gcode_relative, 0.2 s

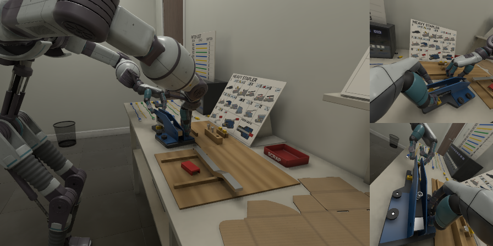R 679 -171 43, -3 1 -100, 15 99 1, 19, tips 18 37 153, 34 74 153, 9 78 155. L 560 -3 103, 11 -69 -71, -99 -16 0, 17, tips 21 -32 153, 23 -84 155, 9 -55 93. Camera 533 -1143 385, 14 95 -30, 99 -14 0

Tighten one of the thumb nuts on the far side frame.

T1 G91 G1 X0.0 Y0.0 Z0.0 A0.0 B0.0 C0.0 S33.4
T1 M100 (thumb) 1.8 -6.5 0.4
T1 M100 (index) 0.1 9.9 1.1
T1 M100 (middle) 0.0 4.9 0.0
T2 G91 G1 X0.0 Y0.0 Z0.0 A0.0 B0.0 C0.0 S16.6
